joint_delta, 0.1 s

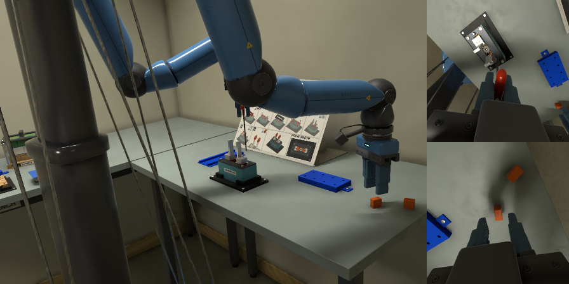R joints 27 8 76 0 -84 6, 435 -394 858, 0 0 -100, -54 -84 0, 34. L joints -34 10 103 0 -113 69, 419 -10 1021, 0 0 -100, 58 -81 0, 16. Torso joints 843. Base. Camera -410 -699 1238, 68 68 -27, 68 -72 -10

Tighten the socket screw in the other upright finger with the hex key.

R500500501500500500500 L488489514503501723493 B500500500
